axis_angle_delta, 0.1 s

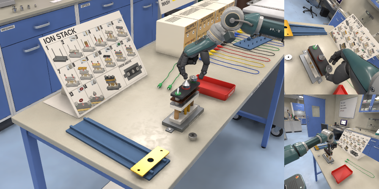R 440 -426 148, 1 1 -100, 94 35 1, 36, tips 15 21 124, 24 72 125, 6 72 125, -10 40 66, -21 39 60. Base. Camera 167 528 636, 38 -78 -50, -90 -44 0

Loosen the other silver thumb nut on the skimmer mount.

position: -0.1 0.0 -0.5; rotation: -0.74 -0.01 -0.68 0.4; gripper: 3.6; thumb: 0.0 0.0 0.0; index: 0.0 0.0 0.0; little: 0.0 0.0 0.0
base: 0.0 0.0 0.0
